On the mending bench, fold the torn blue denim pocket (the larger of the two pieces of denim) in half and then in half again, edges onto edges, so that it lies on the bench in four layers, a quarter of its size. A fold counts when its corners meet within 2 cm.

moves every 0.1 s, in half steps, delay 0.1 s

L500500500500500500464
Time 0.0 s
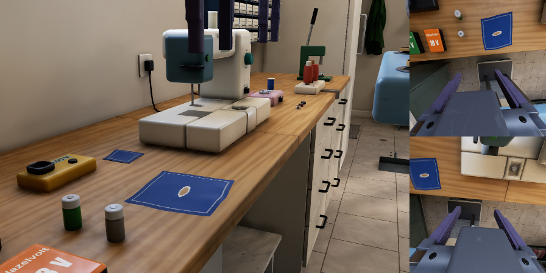C516 R538513472500600500542500591080e596413446 L504513373500600500542500591080e565411358

L502508508500492500500
L503518518500480500500
L504532530500468500500
L506540538502460500500
L508544542502456500500
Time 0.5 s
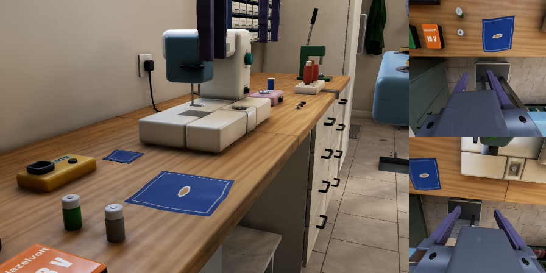C516 R538513472500600500542500591080e596413446 L505518377500600500527500596044e562412359

L508546542502456500500
L508546540500454500500
L506548540500454500500
L506548538502454502500
L506550538502454502500
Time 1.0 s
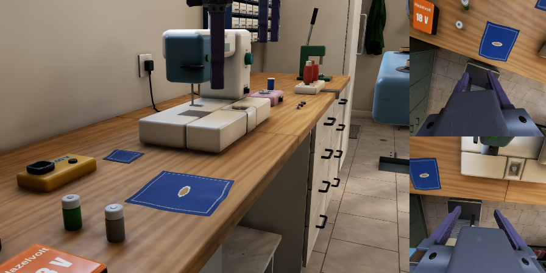C516 R538513472500600500542500591080e596413446 L506528386500600500493500600044e554413364

L506550536502454500500
L506550536502454500500
L506550536502454500500
L506552534502454500500
L504552532502454500500
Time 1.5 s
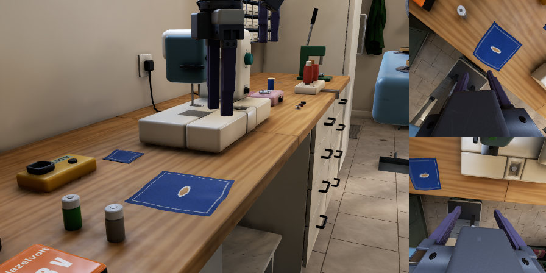C516 R538513472500600500542500591080e596413446 L508541395499600501456499590044e546417371

L504554530500454500500
L505554528500454502500
L505556528502456502500
L503558526502456502500
L503558522502454500500
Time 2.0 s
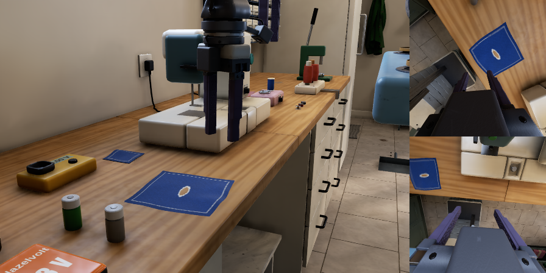C516 R538513472500600500542500591080e596413446 L509552400498600501431498572044e538423380

L503558520502454500500
L503558518502454500500
L501558516502456500500
L501558512500456500500
L502558508500464500500
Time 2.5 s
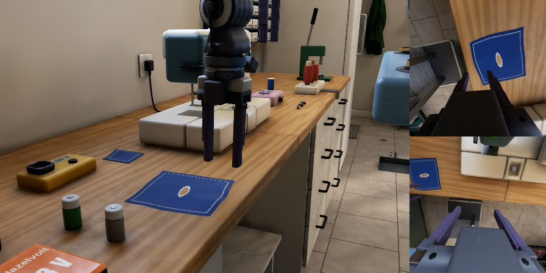C516 R538513472500600500542500591080e596413446 L509565404498600501410498544044e530432389

L502556506500474502500
L502544504
L500524502502494500500
L500508500
hold
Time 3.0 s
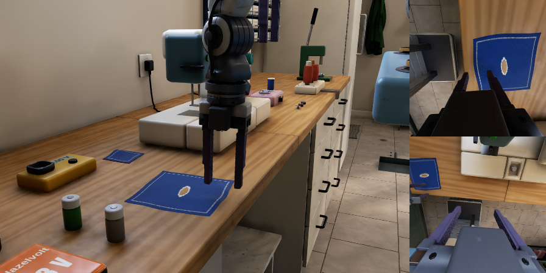C516 R538513472500600500542500591080e596413446 L509573405498600501406498533044e525438393

hold
hold
L500502500
L498508500
L496512498500498500500
L496514498
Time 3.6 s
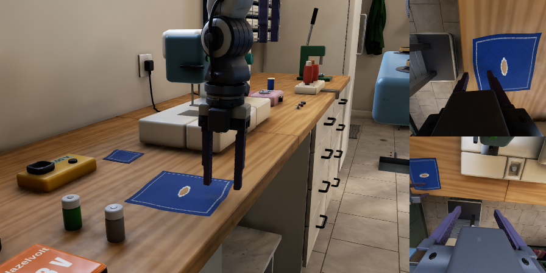C516 R538513472500600500542500591080e596413446 L509574405498600501406497533044e524439393

L498514498
L500514500
L500514500
L500514500
L500514500
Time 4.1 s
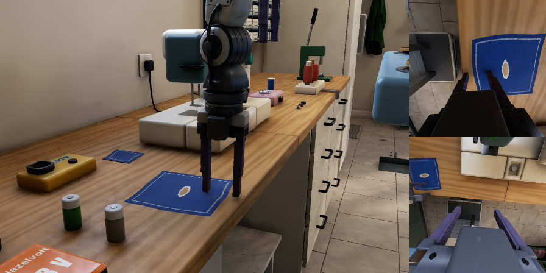C516 R538513472500600500542500591080e596413446 L509577405498600501405498533044e522442395

L500512500
L500514500
L500500500
hold
hold
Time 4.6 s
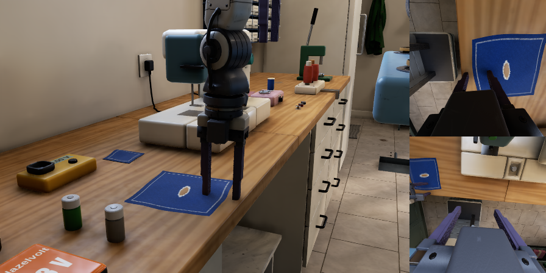C516 R538513472500600500542500591080e596413446 L509578405498600501405497532044e522442395

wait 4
L500502500
L500504500500500500497
hold
L502504500498500500497
hold
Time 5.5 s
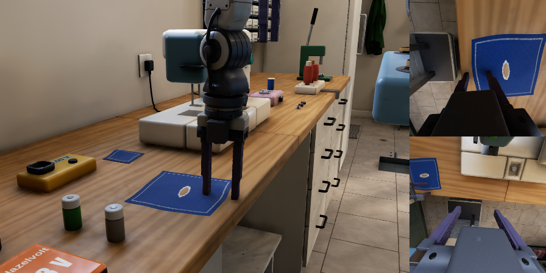C516 R538513472500600500542500591080e596413446 L508578405497600501405497532038e522442395

L502504498498500500497
hold
L502504498500500500497
hold
L502504498500500498497
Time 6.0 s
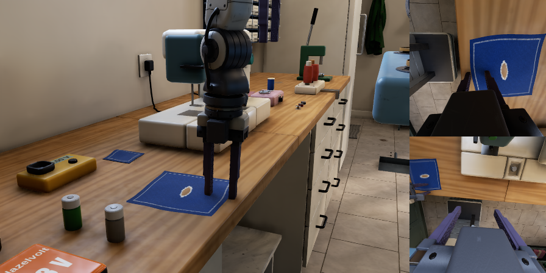C516 R538513472500600500542500591080e596413446 L508578405497600501406497533033e522442395

hold
L502506498498500498497
hold
hold
hold
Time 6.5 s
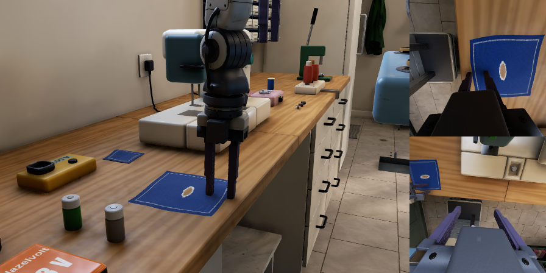C516 R538513472500600500542500591080e596413446 L508578405497600501406497533028e522442395

L502506496495500486497
L502504498489500473508
L502502500488500461497
L500500502486500457500
L498500502486500455500
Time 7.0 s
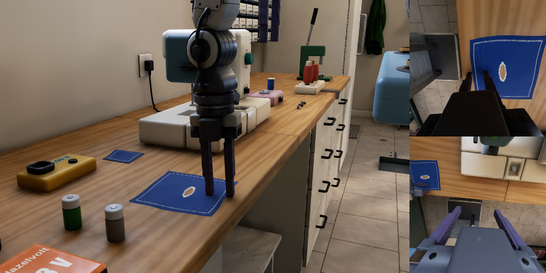C516 R538513472500600500542500591080e596413446 L508577405515599495407516532024e519445394

L496502502486500455500
L498504502490500467497
hold
L500508500498500494497
hold
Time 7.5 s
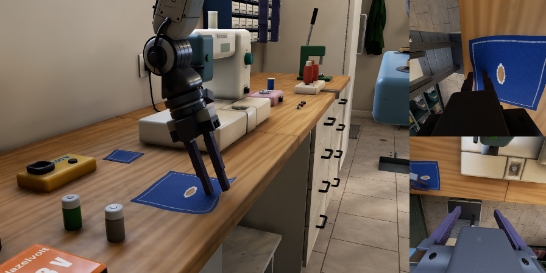C516 R538513472500600500542500591080e596413446 L507576405534593488412536531018e514452394

L504508500500500498497
L502508500
L498508502498500498496
L494510502
L492510504500500500497
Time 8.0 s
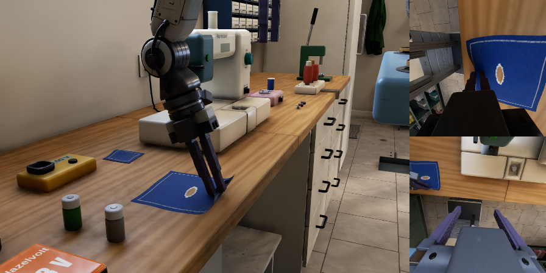C516 R538513472500600500542500591080e596413446 L507576405535593488412537530009e513452395

hold
L496508502502500500497
L496506500
L494496502502500502500
L492482504502500506500
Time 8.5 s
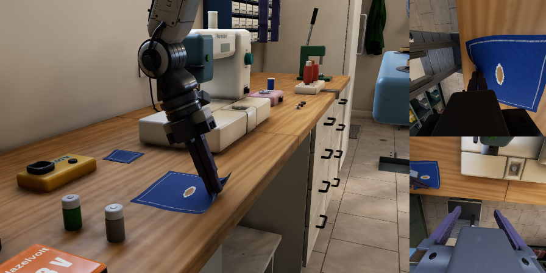C516 R538513472500600500542500591080e596413446 L506577406536593488413538531002e513453394

L486464503
L482450505502500506505
L474448509500500502500
L467452512498500498500
L461460512498500496500
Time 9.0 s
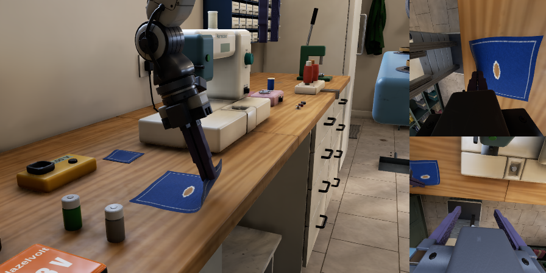C516 R538513472500600500542500591080e596413446 L502567407533594489412535531002e516447392

L463472512498500494500
L474484509
hold
hold
hold
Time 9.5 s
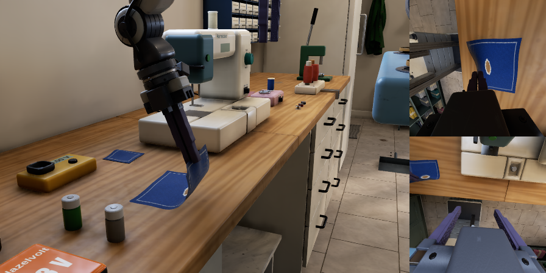C516 R538513472500600500542500591080e596413446 L496564409536593488412538531002e514449392

L486502505498498496500
L469506512497496490500
L455510518495496486500
L449514521495496486500
L447520521495496486500
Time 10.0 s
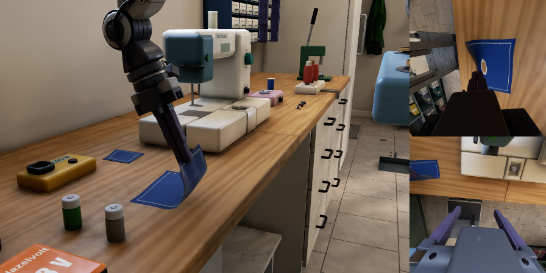C516 R538513472500600500542500591080e596413446 L491565411541590486414543528002e509458393

L449526519497496486500
L453534518
L457540516
L465542514
L474540509
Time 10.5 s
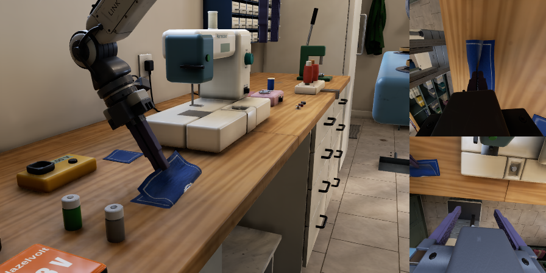C516 R538513472500600500542500591080e596413446 L481571415548586485417550525002e503477395

L486526505
hold
hold
L500500500
hold
L500500500500500500512
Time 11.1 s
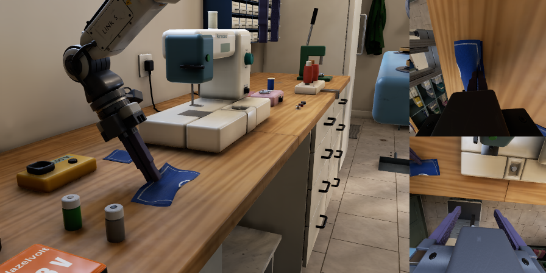C516 R538513472500600500542500591080e596413446 L478576416548587486417550526002e502482395

L504498498
L506496498
L506496498
L502496500500500500526
L488492503
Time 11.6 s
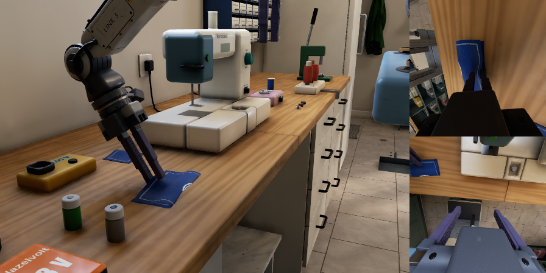C516 R538513472500600500542500591080e596413446 L479574416549586485418551525037e502480395

L469488510502504502500
L470484508504516502500
L478478507508530504500
L486478505512540507500
L492478506512544507500
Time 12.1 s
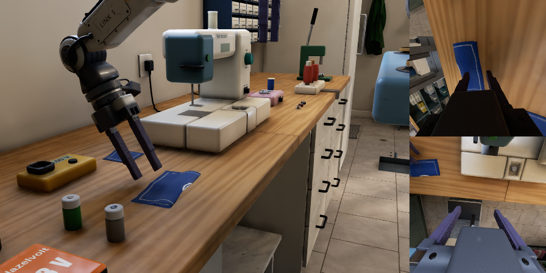C516 R538513472500600500542500591080e596413446 L474571417544588482421547539040e503481396

L500480508514544507500
L507484510512544507500
L513486513514544507500
L517490515512544507500
L519494515512544507500
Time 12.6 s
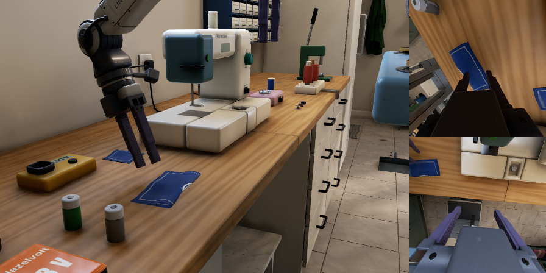C516 R538513472500600500542500591080e596413446 L475568420532592478437538568040e507471399

L519496515514544507500
L519496515514544507500
L519496515514544507500
L519496517512544507500
L519498515512544507500
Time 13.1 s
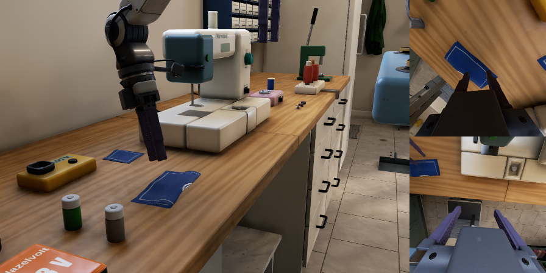C516 R538513472500600500542500591080e596413446 L480567423520596479462528588040e513461402

L519502515512544505500
L519504515514544505500
L517506515514544507500
L517508515514544507500
L517512515514544507500
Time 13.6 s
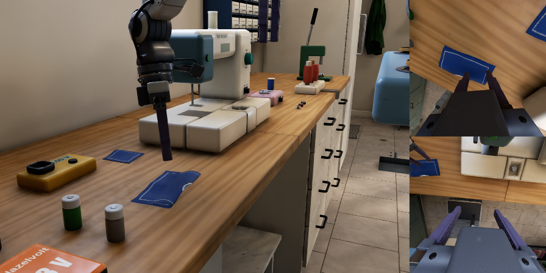C516 R538513472500600500542500591080e596413446 L484568426509598483493517598040e518454403

L515514513512544507500
L515514513512542507500
L513514511512542507500
L511514511512538507500
L512512509510532505500
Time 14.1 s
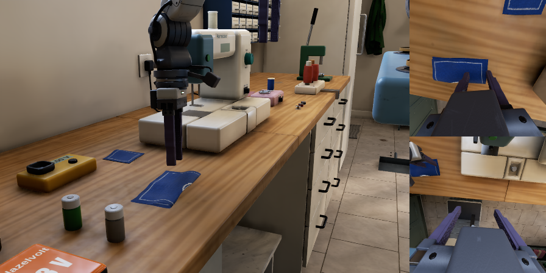C516 R538513472500600500542500591080e596413446 L487571429500600491524509597040e521451403

L508508506506520502500
hold
hold
hold
L500512502
L502524506500496500500
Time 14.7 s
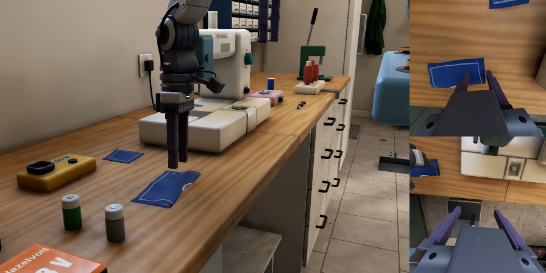C516 R538513472500600500542500591080e596413446 L488572430498600494532507594040e522451404

L502532506
L502532504
L500524500
L500518500
hold
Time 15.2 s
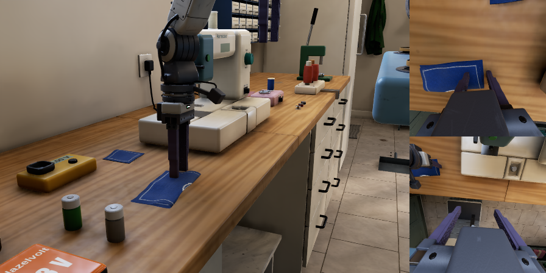C516 R538513472500600500542500591080e596413446 L488578431498600494531507595040e520455406

hold
hold
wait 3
L500508500498500500497
hold
L500506498498500500497
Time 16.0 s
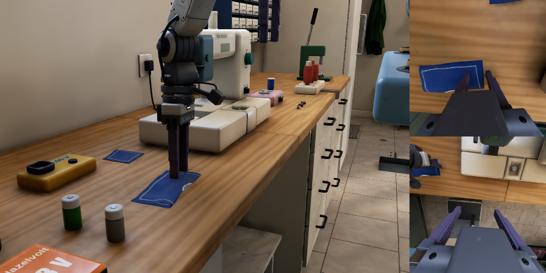C516 R538513472500600500542500591080e596413446 L488578431499600494531506595037e520455406

hold
hold
L500508498
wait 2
L500508496514498497497
L500506496526498491496
L500504496537500488500
